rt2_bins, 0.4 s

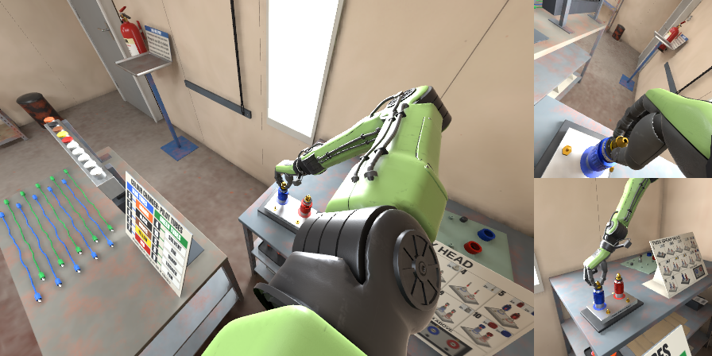R 364 -510 986, 0 -1 -100, 99 -12 0, 13, tips 15 29 124, 24 57 126, 6 58 125, -10 42 57. Base. Head -52 50. Camera 97 -61 1641, 39 -51 -77, -79 -61 0

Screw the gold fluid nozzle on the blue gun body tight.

0 128 127 129 134 127 82 255 128 130 127 128 128 128 128 128 128 128 129 127 128 128 128 128 128
